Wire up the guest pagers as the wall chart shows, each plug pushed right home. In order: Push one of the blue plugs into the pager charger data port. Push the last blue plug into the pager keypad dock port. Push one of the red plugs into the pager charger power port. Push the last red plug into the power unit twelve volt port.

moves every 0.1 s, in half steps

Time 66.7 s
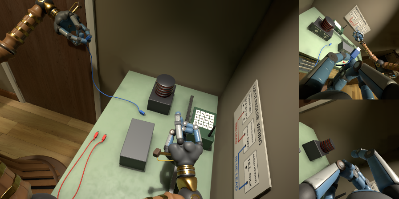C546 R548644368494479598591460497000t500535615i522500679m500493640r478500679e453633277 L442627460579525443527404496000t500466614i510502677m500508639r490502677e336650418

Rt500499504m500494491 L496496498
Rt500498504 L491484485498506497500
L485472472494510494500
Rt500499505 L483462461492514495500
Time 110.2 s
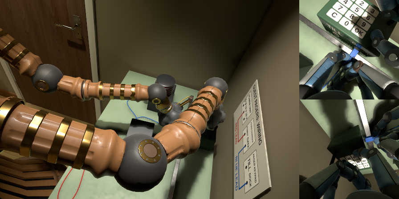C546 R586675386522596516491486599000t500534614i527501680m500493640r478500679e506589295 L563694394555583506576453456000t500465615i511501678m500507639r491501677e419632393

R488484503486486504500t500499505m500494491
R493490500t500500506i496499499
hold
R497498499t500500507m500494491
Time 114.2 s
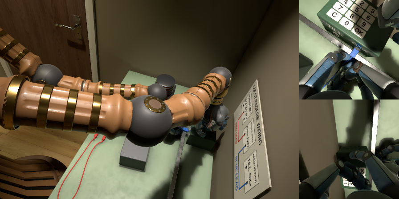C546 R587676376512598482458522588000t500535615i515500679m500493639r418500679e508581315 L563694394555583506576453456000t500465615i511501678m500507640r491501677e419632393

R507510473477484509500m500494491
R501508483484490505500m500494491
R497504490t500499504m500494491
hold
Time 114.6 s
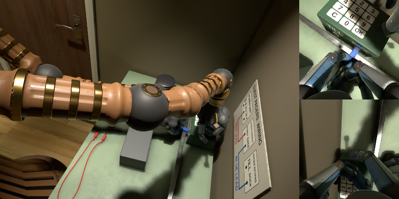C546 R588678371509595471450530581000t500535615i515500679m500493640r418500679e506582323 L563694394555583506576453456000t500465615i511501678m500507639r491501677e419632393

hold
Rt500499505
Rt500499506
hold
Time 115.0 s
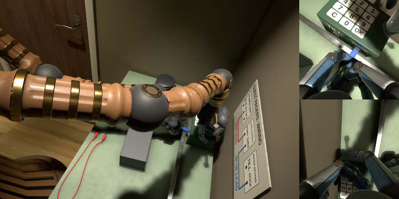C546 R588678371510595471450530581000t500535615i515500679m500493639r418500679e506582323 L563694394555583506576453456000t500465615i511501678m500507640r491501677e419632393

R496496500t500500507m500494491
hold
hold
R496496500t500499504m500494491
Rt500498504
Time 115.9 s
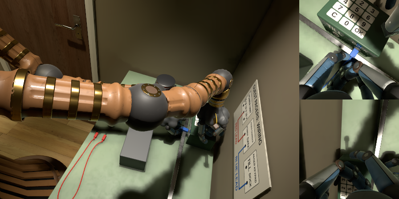C546 R588679371509595471450530581000t500535614i515500679m500492639r418500679e506583324 L563694394555583506576453456000t500465615i511501678m500507640r491501677e419632393

R498508501
R497508499
R497508499
R499508498t500499504m500494491
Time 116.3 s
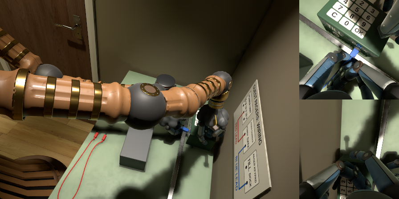C546 R589681371509595471450530581000t500535615i515500679m500493640r418500679e505584326 L563694394555583506576453456000t500465615i511501678m500507639r491501677e419632393

R496508500500500500500
R495508499
R495508499t500499505
R496508500t500499506
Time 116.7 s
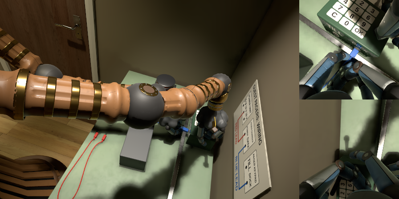C546 R589684371509595471450530581000t500535615i515500679m500493639r418500679e505585327 L563694394555583506576453456000t500465615i511501678m500507640r491501677e419632393

R496504500m500494491
R496502500t500500507
Rm500494491
hold
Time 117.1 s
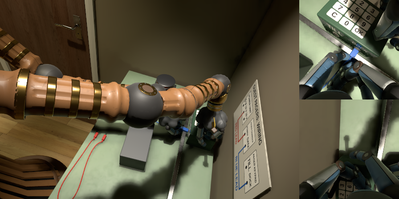C546 R589685371509595471450530581000t500535615i515500679m500493640r418500679e504586328 L563694394555583506576453456000t500465615i511501678m500507639r491501677e419632393

Rt500499504m500494491
Rt500498504
hold
R495496499t500499505
Rm500494491
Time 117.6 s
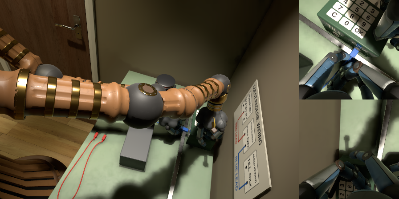C546 R589685371509595471450530581000t500534614i515500679m500493639r418500679e504586328 L563694394555583506576453456000t500465615i511501678m500507640r491501677e419632393

Rt500500507
R495496499
hold
hold
R491496501t500499504m500494491e498496515
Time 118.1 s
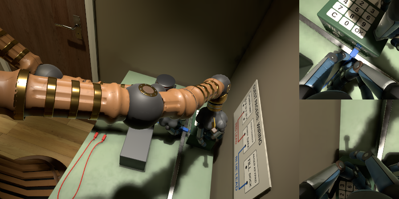C546 R589685371509595471450530581000t500535615i515500679m500493640r418500679e504586328 L563694394555583506576453456000t500465615i511501678m500507640r491501677e419632393

R486496504
R486496504
R487500501t500499505
R488498503t500499506 L502496499
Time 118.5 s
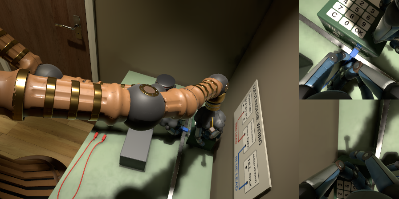C546 R587685371510595471450530581000t500535615i515500679m500493640r418500679e505585326 L563694394555583506576453456000t500465615i511501678m500507640r491501677e419632393

R488498503m500494491 L504496500
R488498503t500500507r501502499 L504498500t500501504i489498493m500506491r509499495
R488498503m500494491r502504499 L506498499t500501505i488498493r510499494
R489498502r505506499 L506498499r511499493
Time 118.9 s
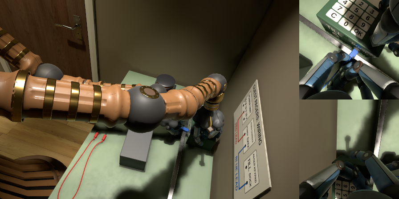C546 R585685372509595471450530581000t500535615i515500679m500493640r414498678e505585324 L564694394555583506576453456000t500465615i511498678m500507640r491498677e420631393

R489496505t500499504m500494491r509508500 L504498500t500501506i488501493m500506491r511503493
R489496505t500498504r512509501 Lt500501507i488505493r511506493
Li488508493m500506491r511508494
Rt500499505
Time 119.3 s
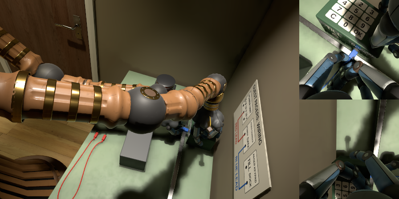C546 R585685371509595470451530582000t500534614i515500679m500493640r413499678e505585324 L564694394555583506576453456000t500465615i511498678m500507640r491497676e420631393

Rm500494491 L503498498
Rt500500507
hold
Rm500494491
R489498505m500494491 L503496498501498497500
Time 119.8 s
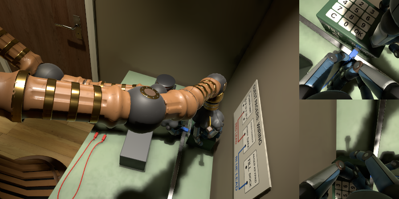C546 R585685372509595470451530582000t500535615i515500679m500493640r413499679e505585324 L564694394555583506576453456000t500465615i511498678m500507640r491498676e420631393

R487498506t500499504m500494491 L502496496501496497500
R485498507 L504496495499496498500
R484498508 L504496495499496498500
R482498509t500499505 L504496495499496498500
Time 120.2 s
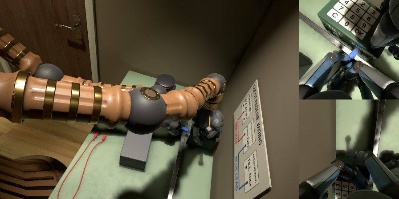C546 R585685372509595470452530582000t500535615i515500679m500493640r412498679e506585323 L564694394555583508578453458000t500465615i512499678m500507640r492498676e420631392

R481498507t500499506r513509501
R481498507m500494491r513509501
R482498509t500500507r513509501
Rm500494491r513509501
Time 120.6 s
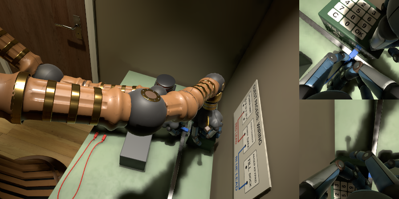C546 R583685372509595470452530583000t500535615i515500679m500493639r408496678e506585322 L564694394555583509578453459000t500465615i512499678m500507640r492498676e420631392

R485498509r513509501
Rt500499504m500494491
Rt500498504r513509502
hold
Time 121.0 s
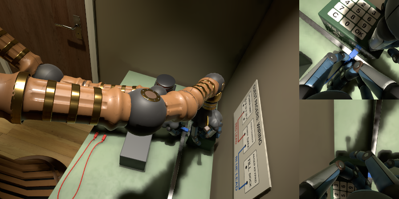C546 R583685372509595470453530583000t500535615i515500679m500493640r407495678e506585323 L564694394555583509578453459000t500465615i512499678m500507640r492498676e420631392

Rt500499505
Rm500494491
R486496508503492505500t500500507
R484494508503492510500
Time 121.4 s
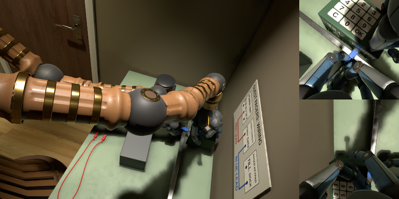C546 R583685372507595471452528583000t500535615i515500679m500493639r406494678e506585323 L564694394555583509578453459000t500465615i512499678m500507640r492498676e420631392

R484494508503494510500m500494491
R482494509503494510500m500494491
R482494509503492510500t500499504m500494491
R483494510503492510500
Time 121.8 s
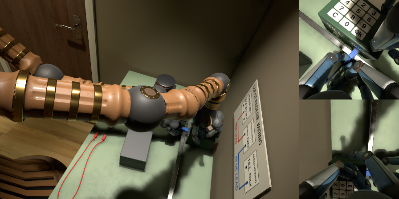C546 R582684372500596473451524584000t500535615i515500679m500493640r404492678e505585325 L564694394555583509578453459000t500465615i512499678m500507639r492498676e420631392

R483496510504492507500r516512502
R482498509503492505500t500499505
R482498509t500499506
R480498510m500494491
